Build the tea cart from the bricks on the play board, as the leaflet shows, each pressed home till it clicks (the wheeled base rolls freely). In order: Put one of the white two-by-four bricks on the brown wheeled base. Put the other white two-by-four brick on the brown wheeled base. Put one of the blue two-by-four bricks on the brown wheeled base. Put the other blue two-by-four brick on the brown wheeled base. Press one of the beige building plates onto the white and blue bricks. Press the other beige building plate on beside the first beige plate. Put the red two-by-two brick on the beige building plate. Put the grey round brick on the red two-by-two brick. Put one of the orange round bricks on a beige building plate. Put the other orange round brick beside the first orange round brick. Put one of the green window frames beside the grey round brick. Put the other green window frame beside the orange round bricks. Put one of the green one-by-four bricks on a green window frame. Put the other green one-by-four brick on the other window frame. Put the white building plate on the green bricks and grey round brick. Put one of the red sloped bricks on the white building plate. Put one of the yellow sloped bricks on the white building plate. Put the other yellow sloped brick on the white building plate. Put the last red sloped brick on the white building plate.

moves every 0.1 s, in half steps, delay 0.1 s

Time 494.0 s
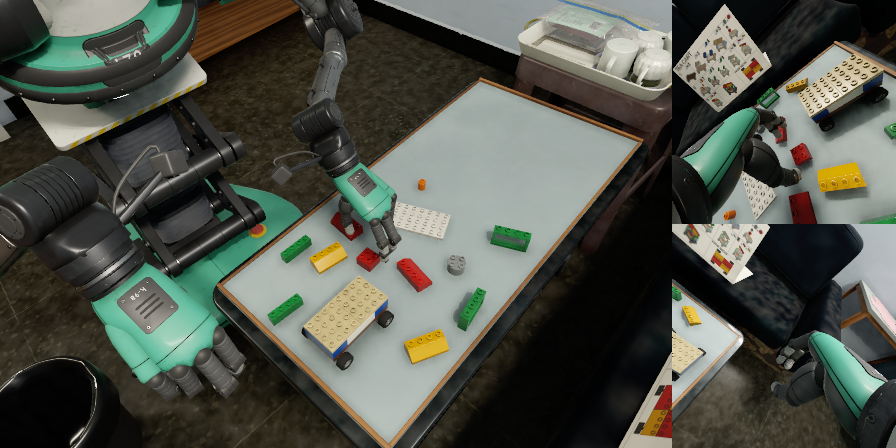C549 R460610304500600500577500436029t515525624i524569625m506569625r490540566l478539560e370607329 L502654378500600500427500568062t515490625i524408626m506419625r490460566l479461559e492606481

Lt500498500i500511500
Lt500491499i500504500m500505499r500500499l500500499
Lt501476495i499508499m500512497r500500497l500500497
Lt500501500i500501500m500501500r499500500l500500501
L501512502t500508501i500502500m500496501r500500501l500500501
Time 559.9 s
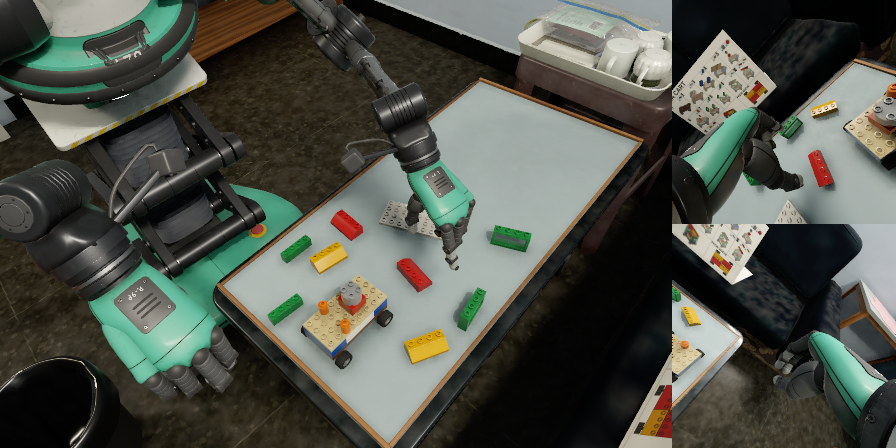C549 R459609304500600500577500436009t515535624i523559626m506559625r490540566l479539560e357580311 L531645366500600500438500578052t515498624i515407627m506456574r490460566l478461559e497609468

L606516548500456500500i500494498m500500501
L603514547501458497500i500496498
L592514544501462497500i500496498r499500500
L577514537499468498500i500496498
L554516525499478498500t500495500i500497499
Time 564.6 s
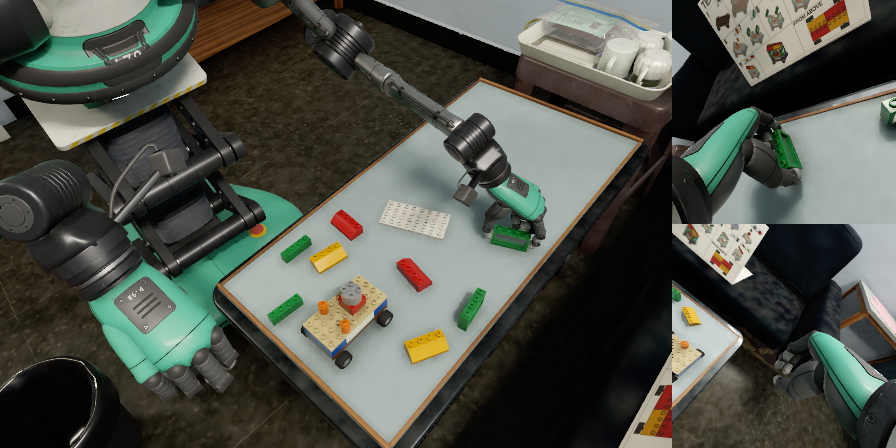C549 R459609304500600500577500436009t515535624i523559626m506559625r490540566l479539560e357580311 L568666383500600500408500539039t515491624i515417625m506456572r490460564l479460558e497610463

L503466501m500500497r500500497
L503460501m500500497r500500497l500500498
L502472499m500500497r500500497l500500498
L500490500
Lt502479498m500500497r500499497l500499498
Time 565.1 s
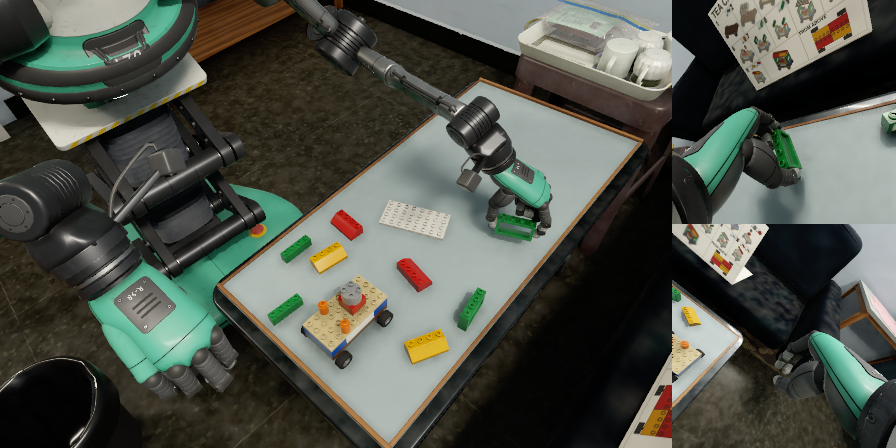C549 R459609304500600500577500436009t515535624i523559626m506559625r490540566l479539560e357580311 L569658383501600500408501539038t515490624i515417625m506456567r490460560l479460554e498609464

hold
L498496501m500500497l500499498
L491484497
L478472490501504502500m500499498r500499499
L455468478501508502500
L432470471500512500500l500499499
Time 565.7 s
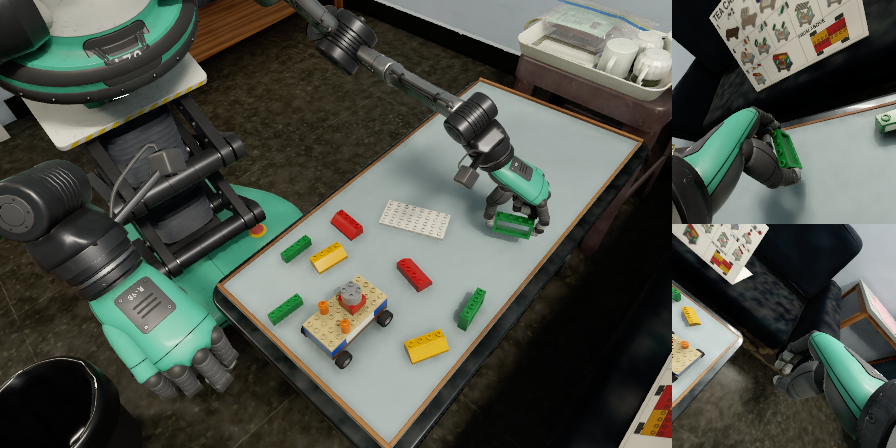C549 R459609304500600500577500436009t515535624i523559626m506559625r490540566l479539560e357580311 L566655382500600500408500540039t515490624i515418625m506456564r490459557l478459552e498609465

L414474466500514500500r499499499
L404476463500516500500e487508506
L402474462501516502500e488506502
L402470462501518502500
L400470456500518500500
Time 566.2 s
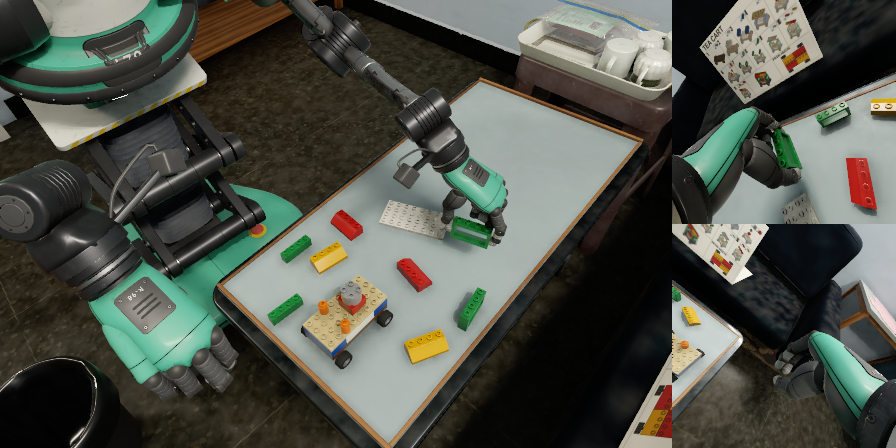C549 R459609304500600500577500436009t515535624i523559626m506559625r490540566l479539560e357580311 L544648373500600500414500551039t515490624i515418625m506455563r490458556l478458551e494611466

L398474455500516500500
L399472454501516502500
L402472456501516502500
L411478459501516502500
L424484465501514502500
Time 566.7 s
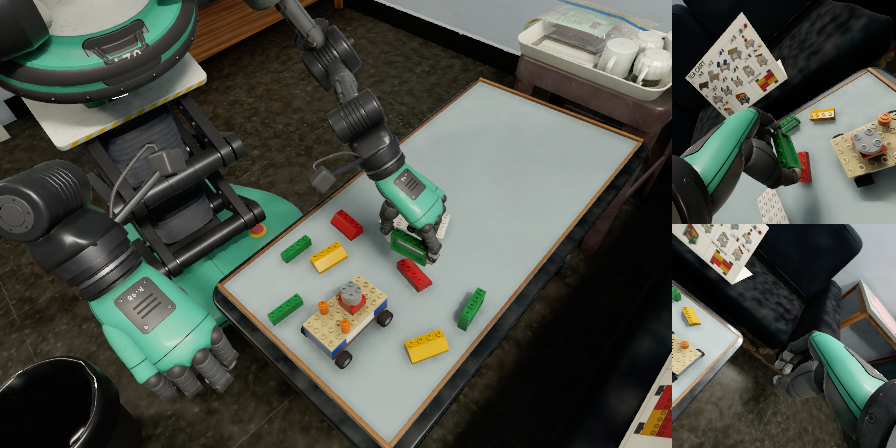C549 R459609304500600500577500436009t515535624i523559626m506559625r490540566l479539560e357580311 L517641361500600500423500564039t515490624i515418625m506455563r490458556l478458551e490615459

L441492473500510500500
L458498480498508501500
L476502491e500502494
L491506497
hold
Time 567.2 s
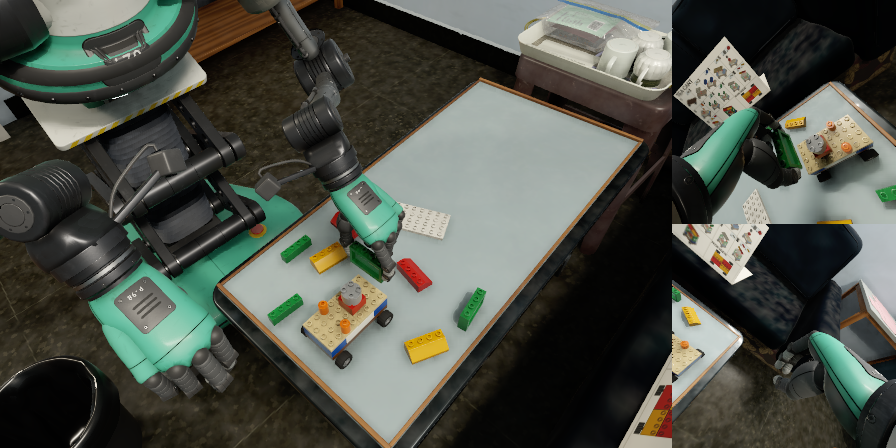C549 R459609304500600500577500436009t515535624i523559626m506559625r490540566l479539560e357580311 L502639354500600500429500571039t515490624i515418625m506455563r490458556l478458551e487617453

hold
L501500502
hold
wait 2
L500520500500502500500
L502540499
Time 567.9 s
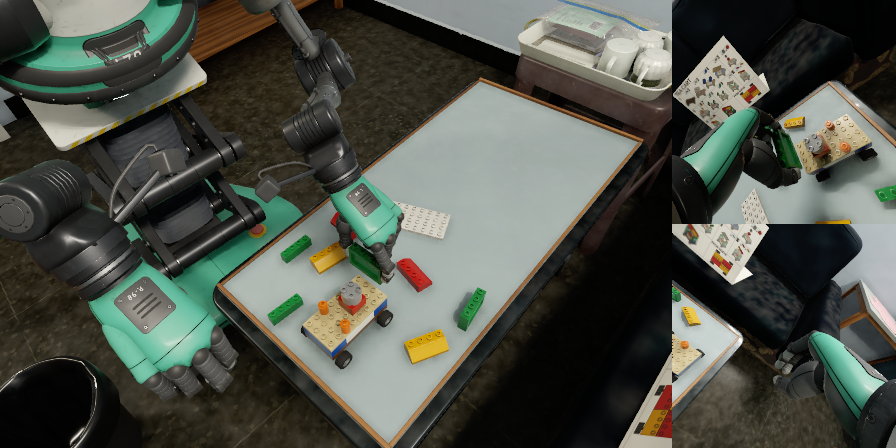C549 R459609304500600500577500436009t515535624i523559626m506559625r490540566l479539560e357580311 L502640354500600500429500571039t515490624i515418625m506455563r490458556l478458551e487617454

L500542500502502499500
L499530503
L499522503
L501518502
L502512499
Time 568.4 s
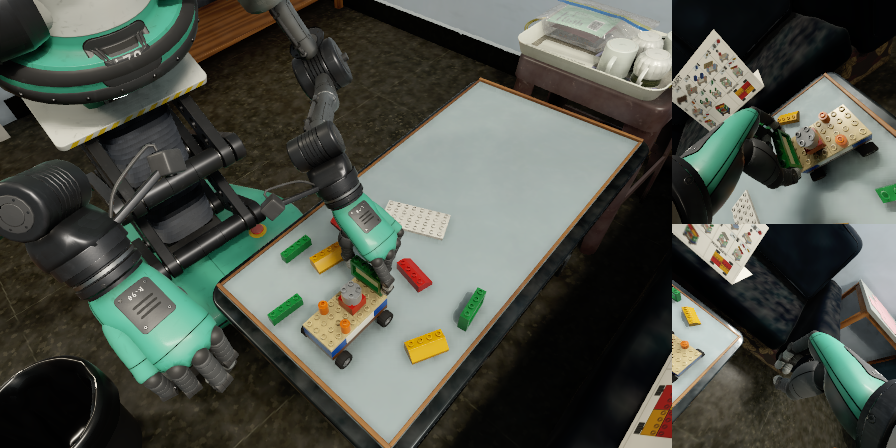C549 R459609304500600500577500436009t515535624i523559626m506559625r490540566l479539560e357580311 L502649355500600501430499572039t515490624i515418625m506455563r490458556l478458551e486618456

L503506501
L500504500
L500504500
hold
L502500499
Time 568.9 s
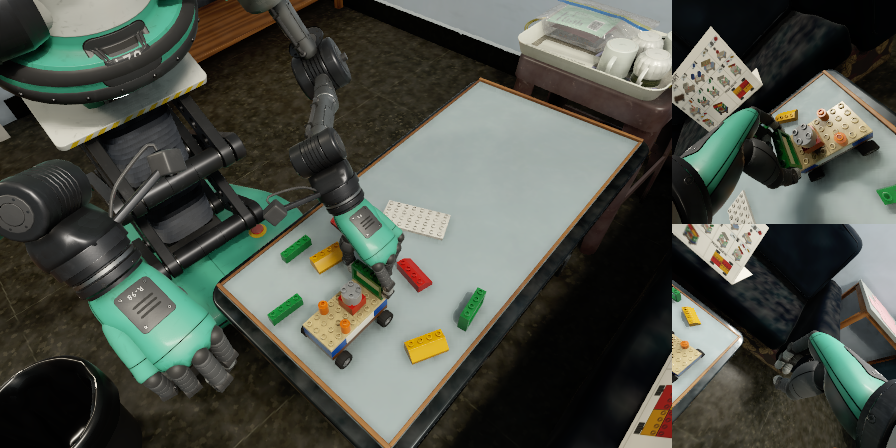C549 R459609304500600500577500436009t515535624i523559626m506559625r490540566l479539560e357580311 L502651355500600501430499572039t515490624i515418625m506455563r490458556l478458551e485618456

L503500497
hold
L499502498
L496502501
L497502503
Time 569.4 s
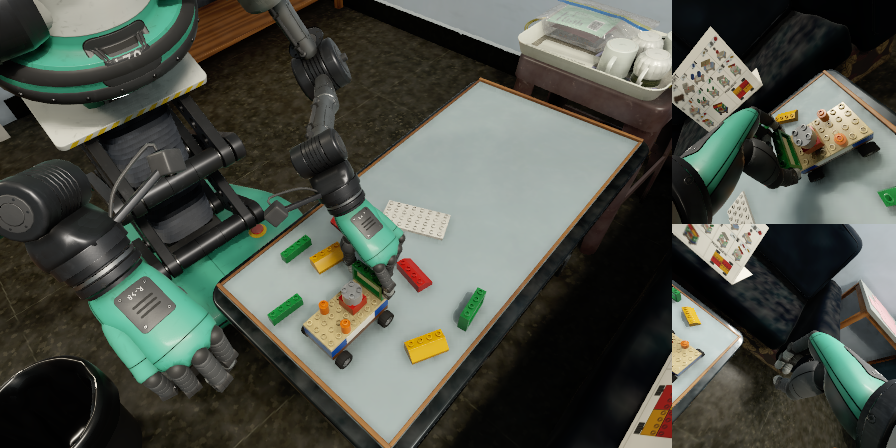C549 R459609304500600500577500436009t515535624i523559626m506559625r490540566l479539560e357580311 L503651354500600501430499572039t515491624i515418625m506455563r490458556l478458551e485618456

hold
hold
hold
L499506503497500499500t502469494i503529494r500499500
L497510503494500495500t502467493i503531493
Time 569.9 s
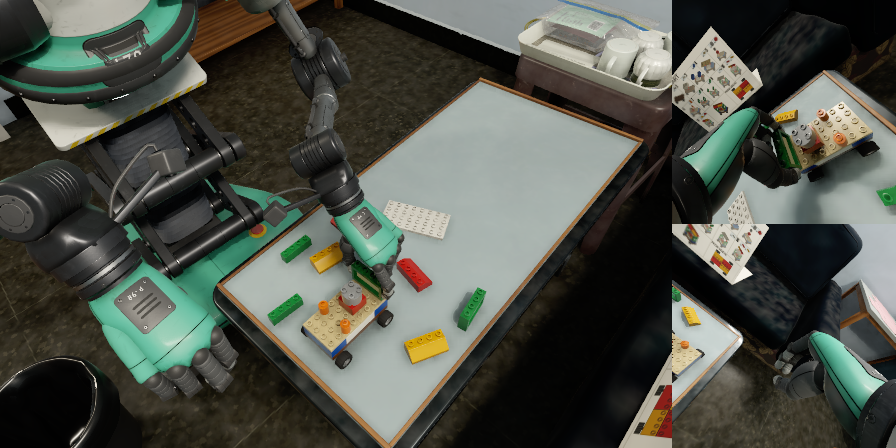C549 R459609304500600500577500436009t515535624i523559626m506559625r490540566l479539560e357580311 L502651354500600500430500572039t515491624i515418625m506455563r490458556l478458551e485618456

L497512503494500494500t502466493i503532493
L497512503493500492500
L497512503
L501512502504500505500
L504512499512500511500t503468494i504531493
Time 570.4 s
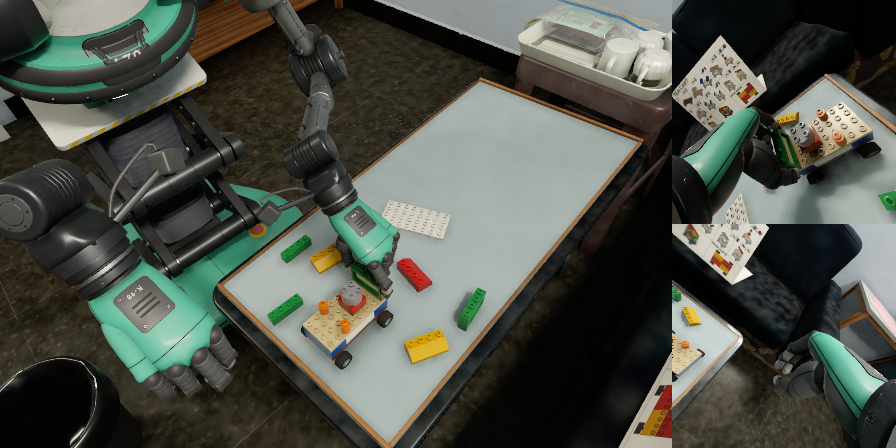C549 R459609304500600500577500436009t515535624i523559626m506559625r490540566l479539560e357580311 L502652354505600495430507571038t515490624i515418625m506455563r490457556l478458551e484618460

L503512497514500512500
L503510497512500511500t503470495i503530494
L502510499509500508500
L501510502503500501500t502470495i502527495
L497510505496500495500t502471495i503526495
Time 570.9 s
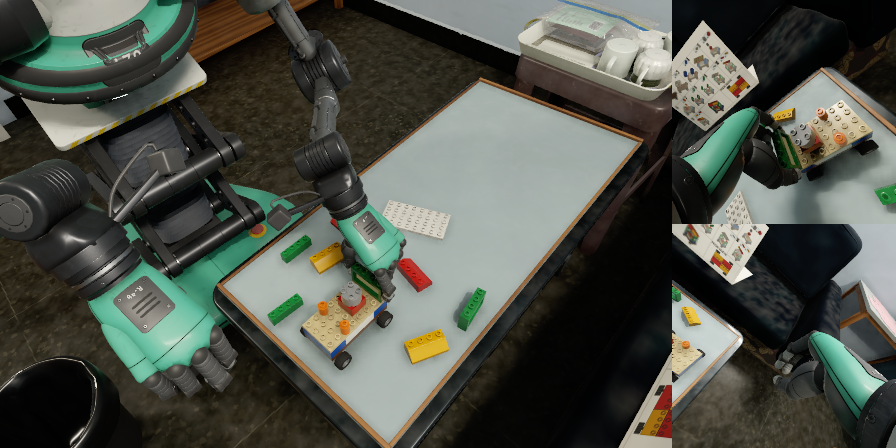C549 R459609304500600500577500436009t515535624i523559626m506559625r490540566l479539560e357580311 L503652354497600503430495572039t515491624i515419625m506455563r490457556l478458551e485618454

L498510507491498492500i503525496
L496510508491500492500t502472496
L497510505496500495500t502470495i502528495
L501510502503500501500t502469494i502532493
L502510499506500506500t502468494i503533493
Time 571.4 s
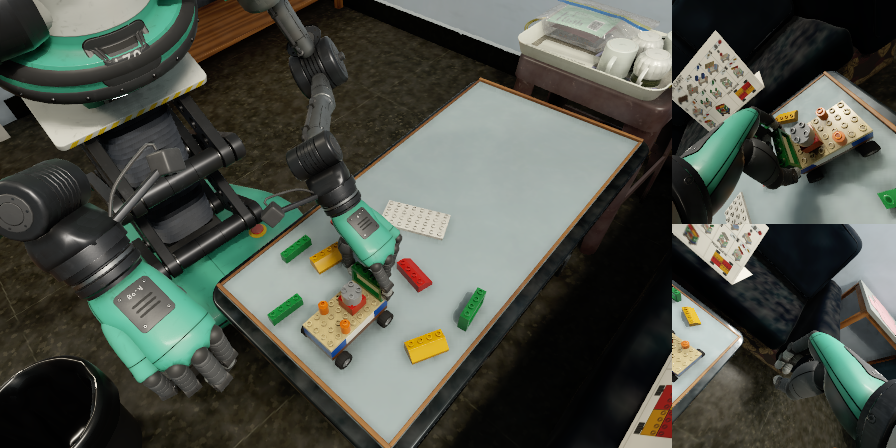C549 R459609304500600500577500436009t515535624i523559626m506559625r490540566l479539560e357580311 L502652354502600498430503571038t515489624i515417625m506455563r490457556l478458551e484618458

L502510499508500506500
hold
L499510503500500500500
L499510503497500499500
Lt502468494i502531494
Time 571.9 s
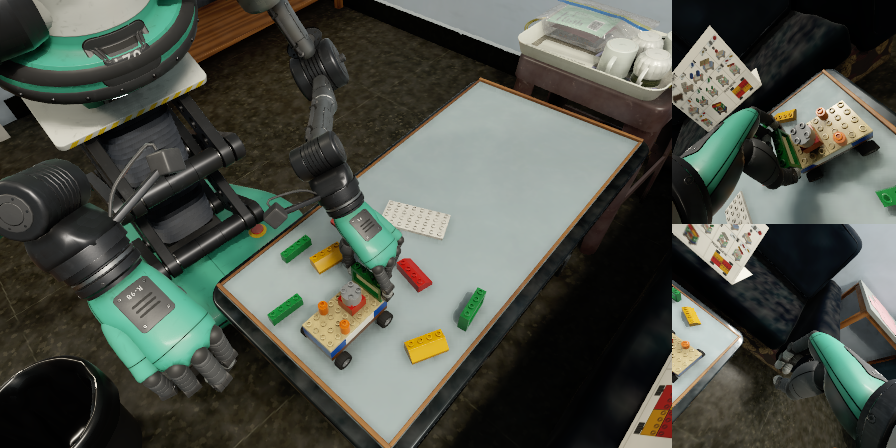C549 R459609304500600500577500436009t515535624i523559626m506559625r490540566l479539560e357580311 L502652354500600500430500571038t515490624i516418625m506455563r490457556l478458551e484618456

hold
hold
Lt503469494i503530494
L500500500500500500500
L500502500t503470495i503529495
L501504502502500499500t502478497i502522497
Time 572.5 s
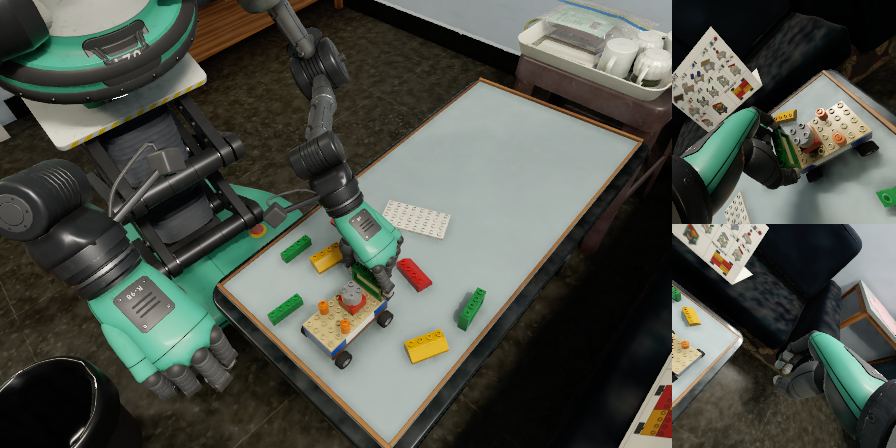C549 R459609304500600500577500436009t515535624i523559626m506559625r490540566l479539560e357580311 L502652354500600499430500572038t515490624i514418625m506455563r490457556l478458551e484618457

L501502502t501492500i501507500
Lt500501500i500499500
Lt500501500i500499500
Lt500501500i500498500
Lt500502500i500498500
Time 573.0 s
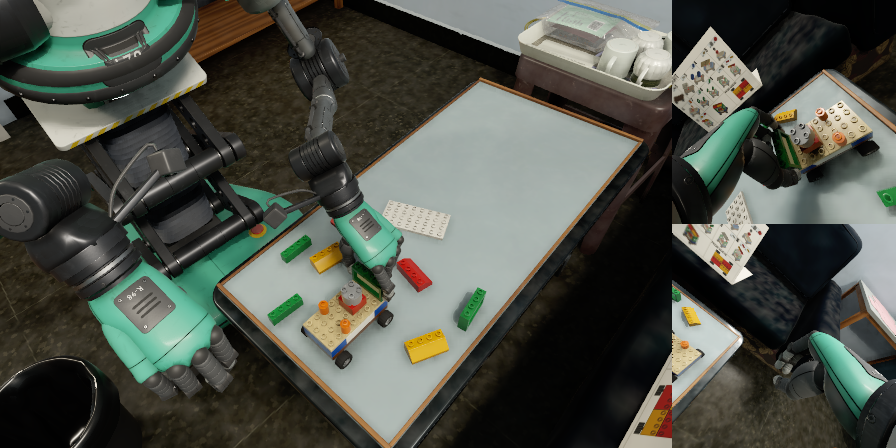C549 R459609304500600500577500436009t515535624i523559626m506559625r490540566l479539560e357580311 L502652354500600500430500572042t515492624i515416625m506455563r490457556l478458551e484618457

Lt500505500i500495500m500500502r500501501l500501501
Lt500509500i500491500m500500505r500500503l500500503
Lt500506500i500493500m500500506r500501504l501502505
Lm500500506r500503505l501501503
Lm500501505r500502506l501502505
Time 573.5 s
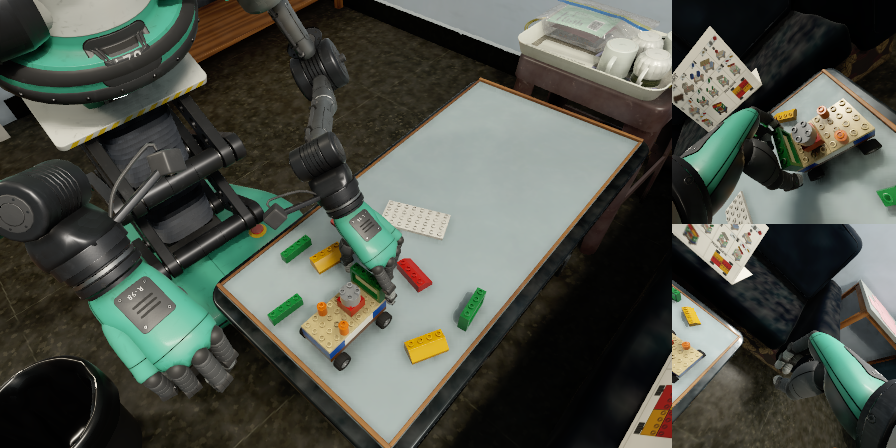C549 R459609304500600500577500436009t515535624i523559626m506559625r490540566l479539560e357580311 L502653354500600500430500572054t515500624i514407625m506455567r490458559l478459554e484618457

L500498500m500501505
Lr500499503
L498496501r500500502l500500502
L498496501
L500494500
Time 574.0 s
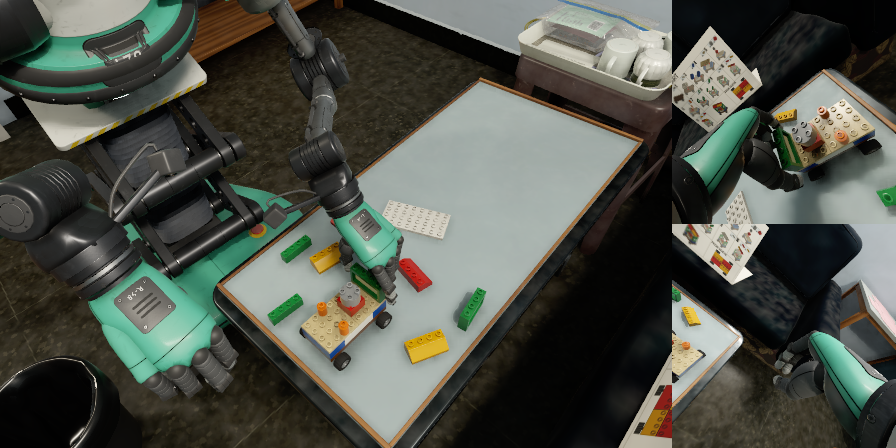C549 R459609304500600500577500436009t515535624i523559626m506559625r490540566l479539560e357580311 L502652354500600500430500572054t515500624i514407625m506456574r490460565l479461559e484618457

L500490500
L500474500500502500500
L503460501500508500500
L518462509500526500500
L531476519500544500500
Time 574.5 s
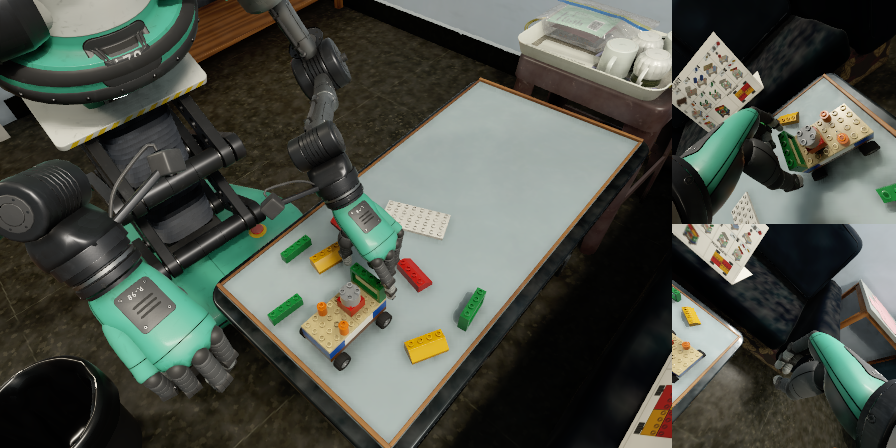C549 R459609304500600500577500436009t515535624i523559626m506559625r490540566l479539560e357580311 L502647354500600500432500573054t515500624i514407625m506456574r490460566l478461560e486618456

L541494523501556502500
L544506520501562502500
L550512513498566501500
L557514507498566501500
L568514495499564503500
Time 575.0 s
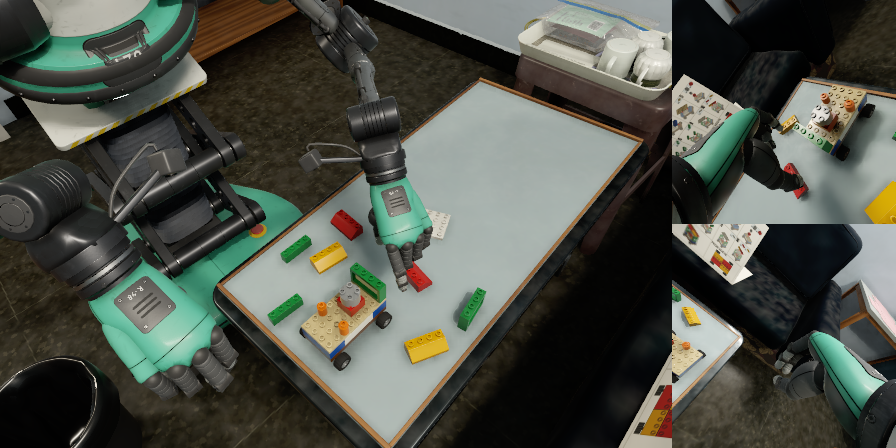C549 R459609304500600500577500436009t515535624i523559626m506559625r490540566l479539560e357580311 L513646359501600501477499597054t515500624i514407625m506456574r490460566l478461560e500607466

L577514484501564502500
L587516470500564500500
L589516463498564501500
L578516463498556501500
L563514467498546501500
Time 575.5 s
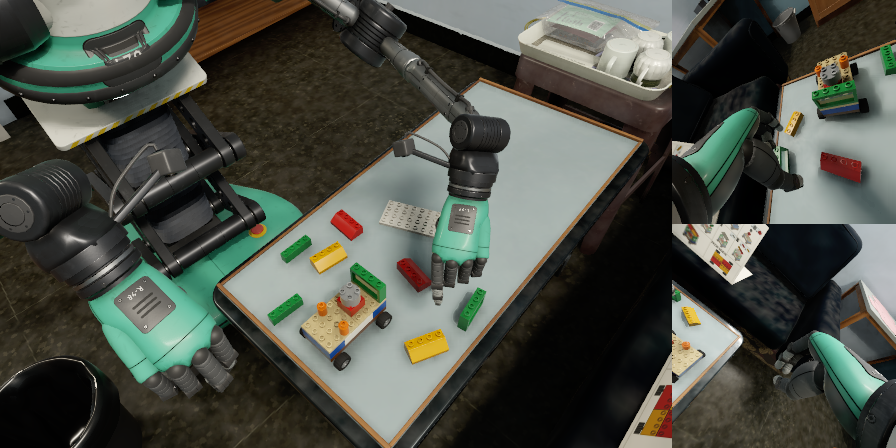C549 R459609304500600500577500436009t515535624i523559626m506559625r490540566l479539560e357580311 L534650354500600501536499593054t515500624i514407625m506456574r490460566l478461560e511599451

L543514478499534498500
L527512487499520498500
L513508496499510498500
hold
L501500502
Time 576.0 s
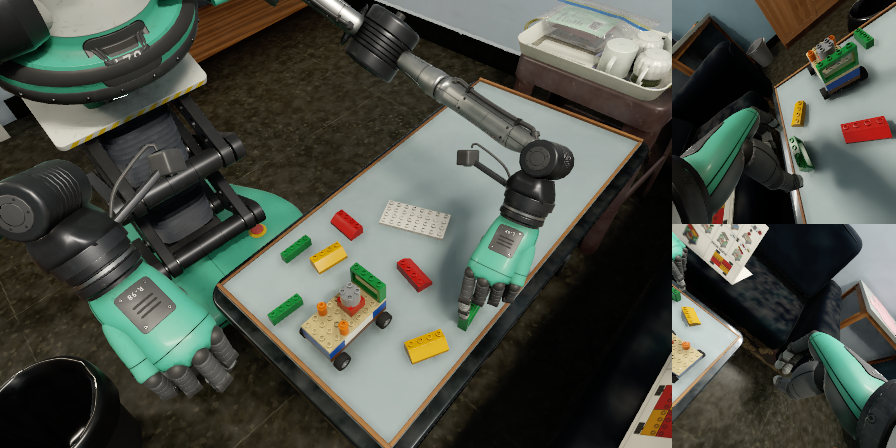C549 R459609304500600500577500436009t515535624i523559626m506559625r490540566l479539560e357580311 L544653348500600500560500580054t515500624i514407625m506456574r490460566l478461560e513594431

hold
L500504500
L500522500
L498542501
L497550499
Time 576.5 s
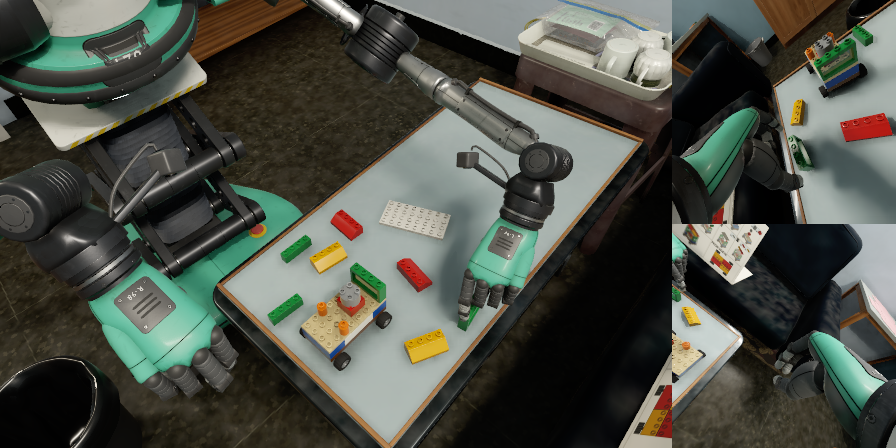C549 R459609304500600500577500436009t515535624i523559626m506559625r490540566l479539560e357580311 L544655348500600500560500580054t515500624i514407625m506456574r490460566l478461560e513594431

L497544497
L497530499
L498520501t500496500i500503500
L500510500t500494500i500505500
L500502500t500492500i500507500
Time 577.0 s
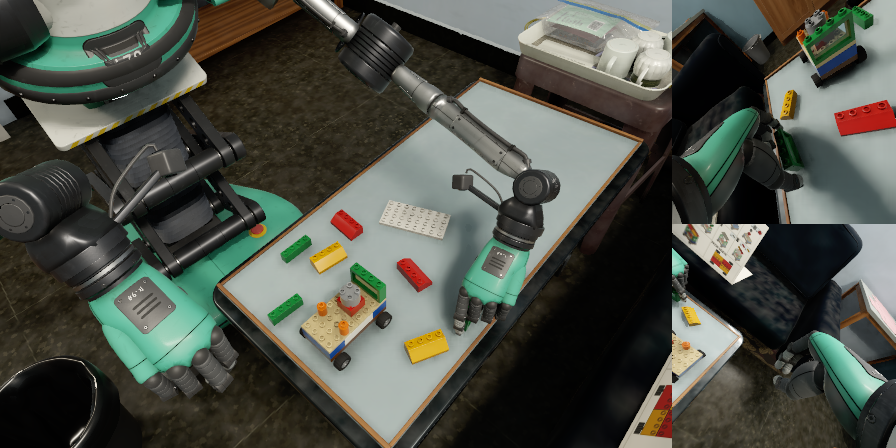C549 R459609304500600500577500436009t515535624i523559626m506559625r490540566l479539560e357580311 L544666348500600500560500580053t515499624i515407625m506456574r490460566l478461560e510595427

hold
L499496503t500495500i500507500
L500498500t500495500
Lt500501500i501500500
L499498498t501493500i501506500r500500499l501500499
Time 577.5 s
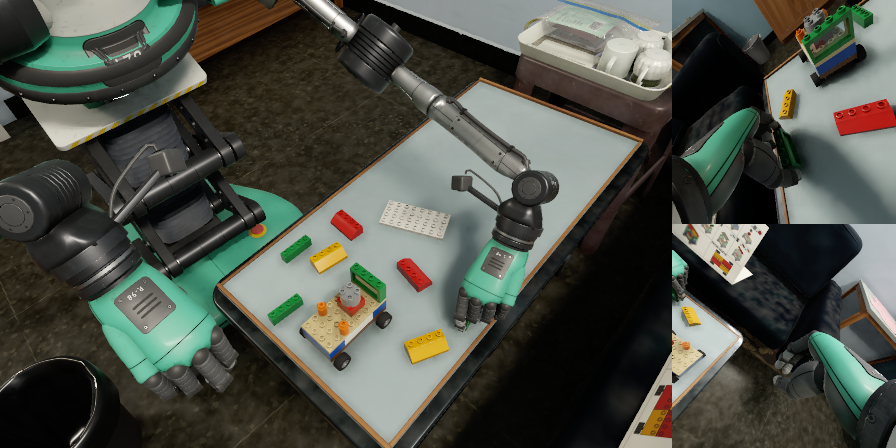C549 R459609304500600500577500436009t515535624i523559626m506559625r490540566l479539560e357580311 L544666348500600500560500580041t515492624i514416625m506456574r490460566l478461560e510596427

L500494500t501485499i501514499m500500497r500500497l501500497
L500490500t501478498i501521498
L500482500m500500497r500500497l501500497
L500468500t501478497i502522497m500500497r500500497l501500497
L500458500m500500497
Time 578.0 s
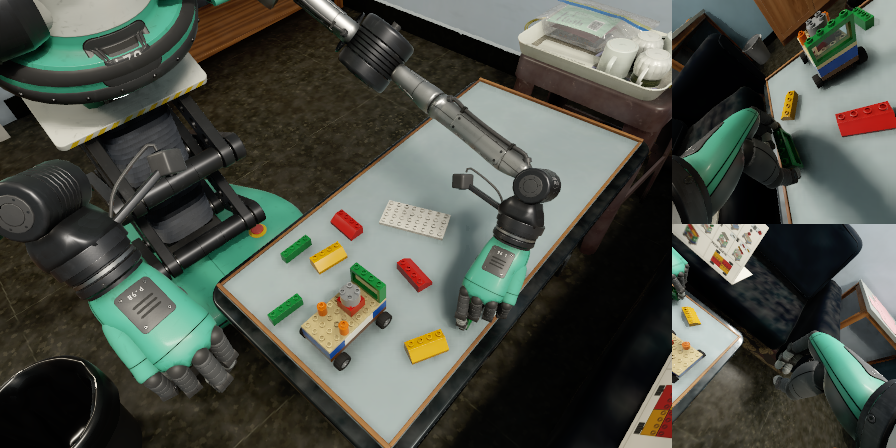C549 R459609304500600500577500436009t515535624i523559626m506559625r490540566l479539560e357580311 L544664348500600500560500580038t515490624i514417625m506456571r490460563l479461557e511595427

L498470501m500500497r500500497l500500498
Lm500500497r500499497l500500498
hold
Lm500500497r500499498l500499498
L499496498501498502500
